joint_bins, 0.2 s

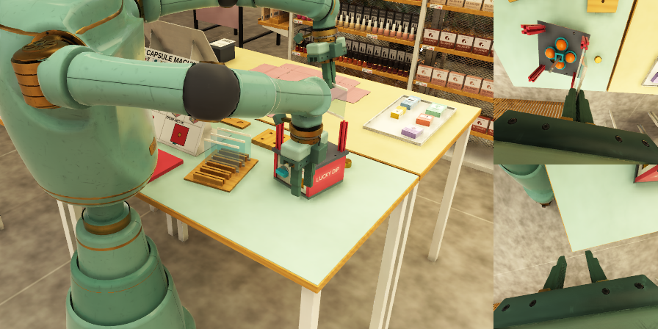R joints 99 24 -114 85 -106 81 -108, 507 -131 222, 0 0 -100, 61 80 0, 37. L joints 95 42 -95 70 123 -86 6, 598 277 298, 17 -19 -97, 73 68 -1, 3. Torso joints 415. Base. Camera 437 -1048 831, -5 85 -52, 100 5 0

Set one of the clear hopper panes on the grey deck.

128 128 128 128 128 128 128 85 125 130 129 131 122 135 127 0 128 128 128 128
